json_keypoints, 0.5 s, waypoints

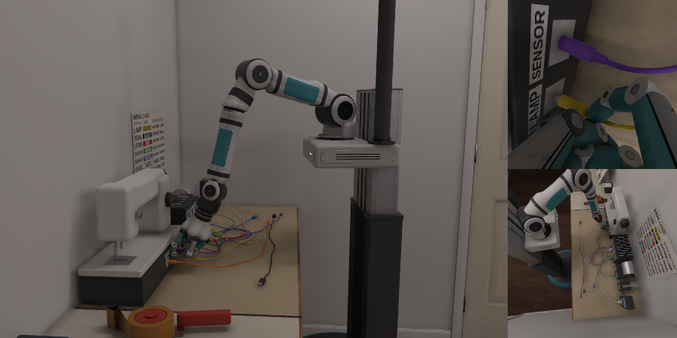R 601 217 34, 42 4 -91, -66 70 -27, 22, tips 0 24 113, 8 -3 131, -16 -18 82, -6 7 131, -28 -8 147. Base. Camera 384 1657 561, -1 -99 -15, -100 1 0
{"arm": {"points": [550.5, 211.4, 142.3, 614.8, 202.0, 39.3, 586.9, 231.3, 27.8], "thumb": [0.0, 24.2, 113.4], "index": [7.6, -3.0, 131.0], "middle": [-15.8, -18.1, 81.9], "ring": [-5.9, 6.6, 131.0], "little": [-27.8, -8.2, 147.2]}, "base": [0.0, 0.0, 0.000]}

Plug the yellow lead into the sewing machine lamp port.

{"arm": {"points": [556.4, 211.3, 144.6, 615.9, 207.1, 39.6, 598.0, 226.0, 32.2], "thumb": [0.0, 28.3, 106.7], "index": [1.1, -0.2, 125.8], "middle": [-12.8, -16.6, 93.2], "ring": [-1.0, 2.0, 125.7], "little": [-27.1, -11.3, 146.0]}, "base": [0.2, 0.0, 0.001]}
